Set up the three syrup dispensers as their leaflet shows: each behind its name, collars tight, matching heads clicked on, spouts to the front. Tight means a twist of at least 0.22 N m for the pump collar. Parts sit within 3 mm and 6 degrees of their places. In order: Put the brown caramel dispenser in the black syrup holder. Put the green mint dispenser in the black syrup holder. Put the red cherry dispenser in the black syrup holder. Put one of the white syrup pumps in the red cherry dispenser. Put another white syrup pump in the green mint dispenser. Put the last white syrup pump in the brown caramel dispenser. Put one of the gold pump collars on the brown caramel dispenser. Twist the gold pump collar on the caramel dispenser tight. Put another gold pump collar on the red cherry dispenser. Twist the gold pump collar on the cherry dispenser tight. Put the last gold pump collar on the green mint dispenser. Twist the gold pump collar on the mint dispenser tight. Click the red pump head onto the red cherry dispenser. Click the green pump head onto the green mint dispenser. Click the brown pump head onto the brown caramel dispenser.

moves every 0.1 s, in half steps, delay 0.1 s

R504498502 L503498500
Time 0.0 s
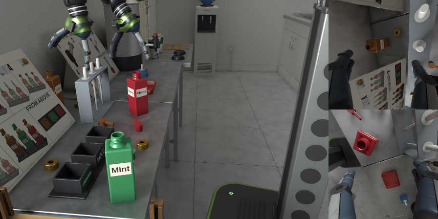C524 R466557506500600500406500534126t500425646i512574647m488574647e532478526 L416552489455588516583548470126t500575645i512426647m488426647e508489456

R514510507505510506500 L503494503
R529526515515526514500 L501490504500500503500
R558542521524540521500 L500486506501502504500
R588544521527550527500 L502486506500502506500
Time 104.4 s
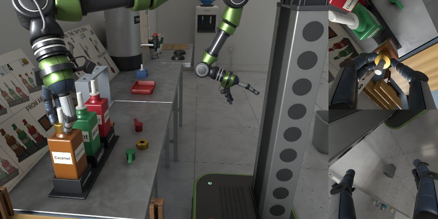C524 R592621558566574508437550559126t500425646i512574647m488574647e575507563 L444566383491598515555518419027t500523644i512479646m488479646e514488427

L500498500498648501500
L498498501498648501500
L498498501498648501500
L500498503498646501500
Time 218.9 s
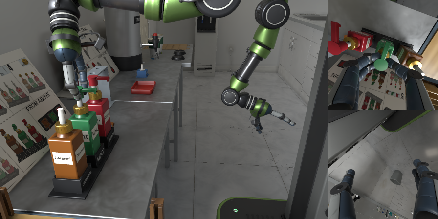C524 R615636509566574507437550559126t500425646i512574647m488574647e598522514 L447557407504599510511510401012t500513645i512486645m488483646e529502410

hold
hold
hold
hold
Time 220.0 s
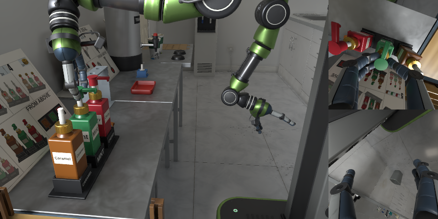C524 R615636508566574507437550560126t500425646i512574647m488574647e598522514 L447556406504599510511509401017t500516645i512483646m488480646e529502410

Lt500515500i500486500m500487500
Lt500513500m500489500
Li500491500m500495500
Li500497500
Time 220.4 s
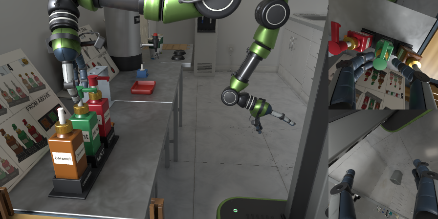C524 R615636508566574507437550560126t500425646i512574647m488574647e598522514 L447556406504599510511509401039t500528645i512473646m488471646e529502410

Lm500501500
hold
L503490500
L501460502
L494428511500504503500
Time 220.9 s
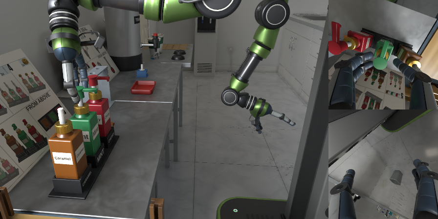C524 R615636508566574507437550560126t500425646i512574647m488574647e598522514 L447556406504599510511510401044t500531645i512470646m488470646e529502410

L466416543498512507500
L440428580496520511500
L422458614495530512500
L421490634493536517500
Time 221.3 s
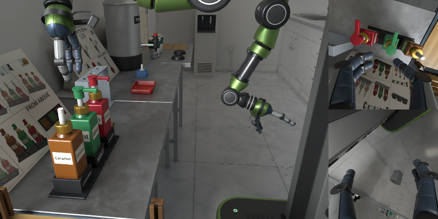C524 R615636508566574507437550560126t500425646i512574647m488574647e598522514 L443545412501600509505509401044t500531645i512470646m488470646e526499413

L438520648494542521500
L466542652497544524500
L505564648498544525500
L542580636500544524500
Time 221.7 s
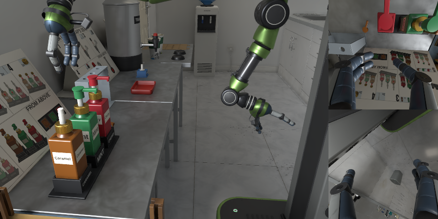C524 R615636509566574507437550559126t500425646i512574647m488574647e598522514 L431547437492599506480504402044t500531645i512470646m488470646e521492424

L570594616501542523500
L582602596502536520500
L571600568503528516500
L551590543502520511500
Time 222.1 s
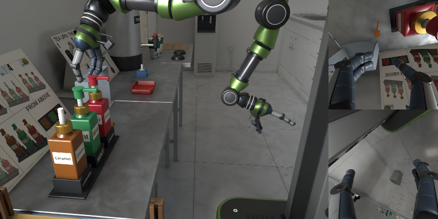C524 R615636509566574507437550559126t500425646i512574647m488574647e598522514 L439560455483598509460501408044t500531645i512470646m488470646e534502429

L528560520502512506500
hold
hold
hold
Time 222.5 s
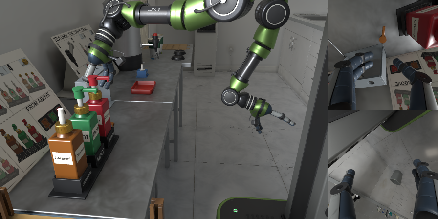C524 R615636509566574507437550559126t500425646i512574647m488574647e598522514 L445572461479597511452500412044t500531645i512470646m488470646e541506429

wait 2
R502504499e500506500 L503504500
R502518499e500518500 L502518499e500518500
R502536499e494536500 L502536499e500536500
R502554499e476548500 L502554499e500548500
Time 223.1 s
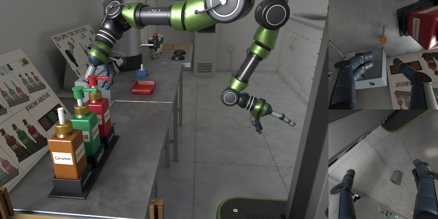C524 R615636509566574507437550560126t500425646i512574647m488574647e598523514 L445573461479597511452500412044t500531645i512470646m488470646e541507429

R500564500e460552500 L502562499e498552501
R500564500e466554501 L502562499e498554501
R500560500e479554500 L502558499e498556501
R502550499e514556501 L502548499e500556500
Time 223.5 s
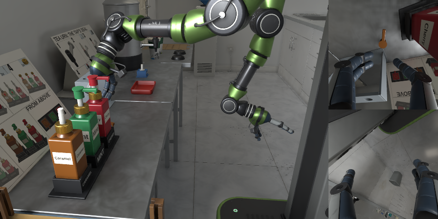C524 R615646509566574507437550560126t500425646i512574647m488574647e593531514 L445583461479597511452500412044t500531645i512470646m488470646e541515429

R502536499e543552500 L503534500e502550499
Re540532500
L503504500
hold
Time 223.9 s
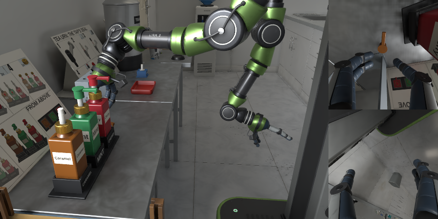C524 R615653508566574507437550560126t500425646i512574647m488574647e598540514 L445589461479597511452500412044t500531645i512470646m488470646e541524429

hold
hold
L500526497
L502552499501500502500
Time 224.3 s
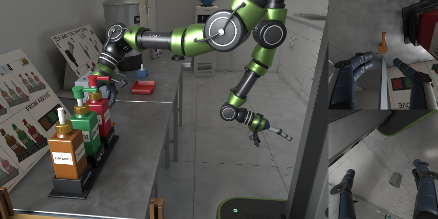C524 R615653508566574507437550559126t500425646i512574647m488574647e598540514 L445590461479597511452500412044t500531645i512470646m488470646e541524429

L502568499
L502566499
L502554499
L502540499
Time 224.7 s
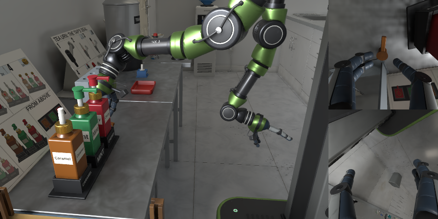C524 R615653508566574507437550559126t500425646i512574647m488574647e598540514 L445599461479597512452500412044t500531645i512470646m488470646e539523430

L502522499
hold
hold
hold
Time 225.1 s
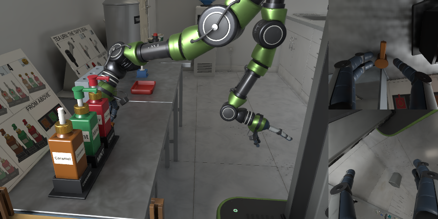C524 R615653509566574507437550559126t500425646i512574647m488574647e598540514 L445604461479597512452500412044t500531645i512470646m488470646e538521431

hold
hold
L502502499
hold
hold
Li500500501
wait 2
Lt500495500i500505500m500505500
hold
Lt500495500m500505500
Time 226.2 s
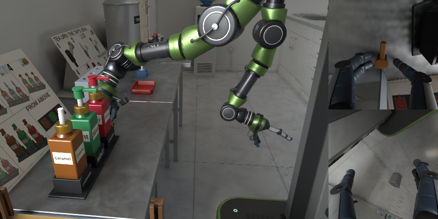C524 R615653508566574507437550559126t500425646i512574647m488574647e598540514 L445604461479597512452500412043t500531645i512470646m488470646e537521431

Lt500495500i500505500m500505500
Lt500496500m500505500
Lt500496500i500504500m500505500
Lt500496500i500504500m500505500
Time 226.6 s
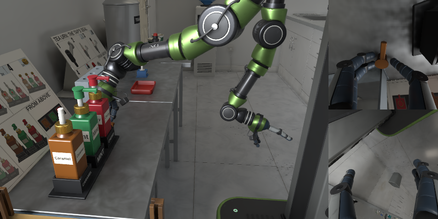C524 R615653509566574507437550559126t500425646i512574647m488574647e598540514 L445604461479597512452501412030t500523645i512474646m488477646e537521431

Lt500496500i500504500m500505500
Lt500496500i500504500m500505500
Lt500496500i500504500m500505500
Lt500498500i500504500m500502500
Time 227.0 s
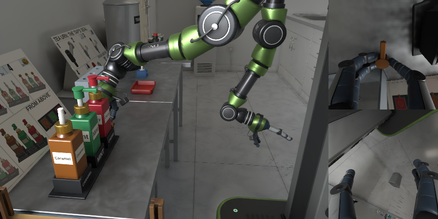C524 R615653509566574507437550559126t500425646i512574647m488574647e598540514 L445604461479597512452500412022t500519645i512477646m488483647e537521431

Lt500501500m500499500
Li500504501
hold
Li500504501
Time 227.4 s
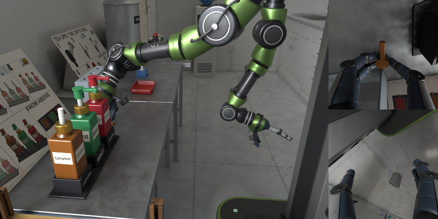C524 R615653509566574507437550559126t500425646i512574647m488574647e598540514 L445604461479597512452500412020t500519646i512480646m488483647e537521431

Li500505500
Li500506500
Lt500499500i500501500m500501500
Lt500490497i500506498m500508498
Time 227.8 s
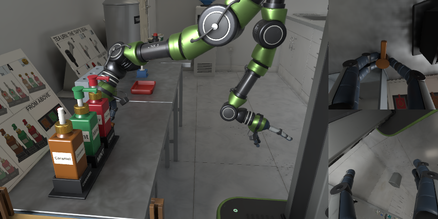C524 R615653509566574507437550559126t500425646i512574647m488574647e598540514 L445604461479597512452500412020t500520646i512483647m488483647e537521431

Lt500482493i500513495m500514495
Lt500478489i500519492m500517492
Lm500516493
L504486502497500503500t500480491i500520492m500516493
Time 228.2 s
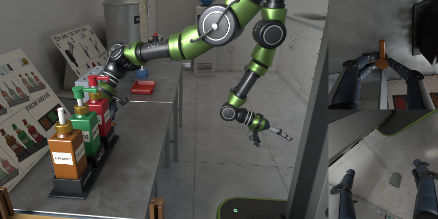C524 R615653509566574507437550559126t500425646i512574647m488574647e598540514 L445604461479597512452500412014t500515644i512483646m488486646e537521431

L511456506497498505500
L519416515492496512500t500483493i500518493m500515494
L531382520490492519500t500488495i500515494m500511496
L536358516486488523500t500485494i500517494m500513495
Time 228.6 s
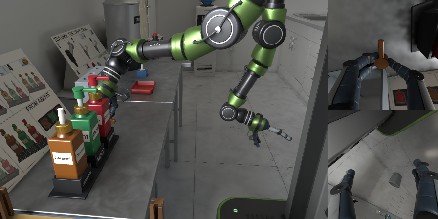C524 R615653508566574507437550559126t500425646i512574647m488574647e598540514 L446599462476597510453498412013t500515644i512484646m488486646e541523430

L532346503486486523500t500483493i500518493m500515495
L522344483486486518500t500480491i500520492m500516493
L512346463489484512500
L504352441492482507500
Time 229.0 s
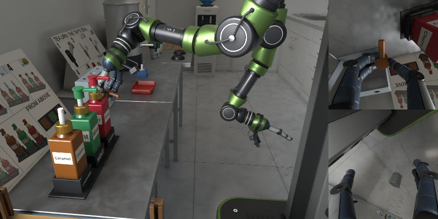C524 R615653509566574507437550559126t500425646i512574647m488574647e598540514 L451575463464593501459485410013t500515644i512484646m488486646e549528430

L497360420495482504500
L491372402498482501500
L487386386502482499500
L484404370503482495500
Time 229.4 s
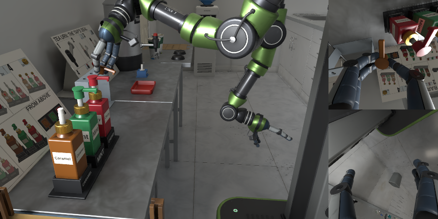C524 R615653509566574507437550559126t500425646i512574647m488574647e598540514 L451555454461592495468481407013t500515644i512484646m488487646e548528428

L482424359506484492500
L481448349508484491500t500483493i500518493m500514495
L483468342511486491500t500487495i500515494m500510496
L486490339512486489500
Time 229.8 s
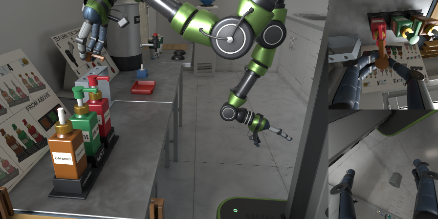C524 R615653508566574507437550559126t500425646i512574647m488574647e598540514 L447539429465594494477486404013t500515644i512484646m488487646e543527422

L488510338515488490500
L490530343516490488500
L494548351518492490500
L499558368516492491500t500486495i500516494m500512496
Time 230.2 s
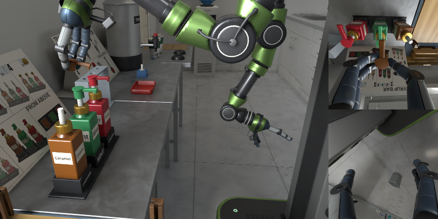C524 R615653508566574507437550560126t500425646i512574647m488574647e598540514 L445539403471596500483495402014t500516644i512484646m488486646e539527411

L501562392513494494500t500483493i500517493m500513495
L502550426509496498500t500481492i500519492m500515494
L503530460504498499500t500480491i500520491m500516493
Lt500483492i500518492m500514494
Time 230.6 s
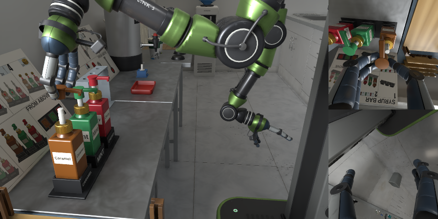C524 R615653508566574507437550560126t500425646i512574647m488574647e598540514 L444548386476597507486503401014t500516644i512484646m488487646e540527402

Lt500487495i500515494m500510496
L503498500
hold
hold
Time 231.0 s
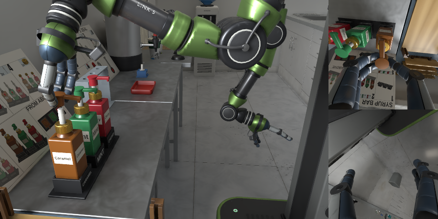C524 R615653508566574507437550560126t500425646i512574647m488574647e598540514 L444551382476597508487505401014t500516644i512484646m488487646e540527401

hold
hold
hold
L503496503
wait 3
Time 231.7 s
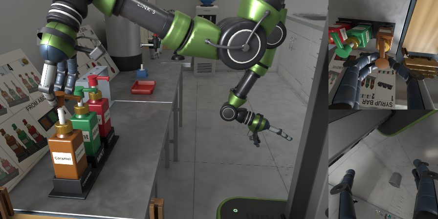C524 R615653508566574507437550560126t500425646i512574647m488574647e598540514 L444550383476597508487505401014t500516644i512484646m488487646e540527401

L500506500500508494500
L497512503501514489500
L497516503501514489500
L498518501
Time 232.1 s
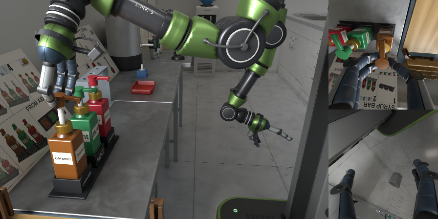C524 R615653508566574507437550560126t500425646i512574647m488574647e598540514 L444552383480598509483505402014t500516644i512484646m488487646e539527401

L503518500
L503518500
L504520502t500486495i500516494m500511496
L503524500t500483493i500517493m500513495
